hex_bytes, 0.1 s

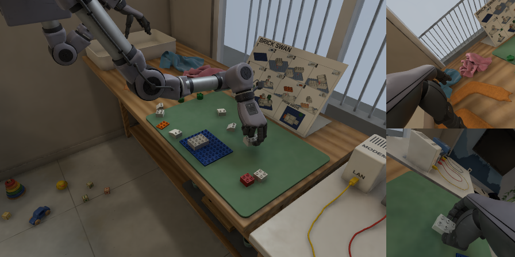R 206 564 699, 0 100 0, 40 0 -92, 26, tips 15 25 124, 22 66 125, 5 66 125, -12 42 56, -28 39 52. L -269 369 1258, 0 100 0, -82 0 -58, 96, tips 15 12 123, 26 -105 124, 5 -106 125, -16 -106 122, -40 -102 103. Base. Camera 631, -1 60 80, 100 1 0

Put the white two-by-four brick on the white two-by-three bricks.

7BF7EF7DE800802727E23800800800800800800800800800800800800800800800800800800800800800000800800800800800800800800800800800800800800800800800800
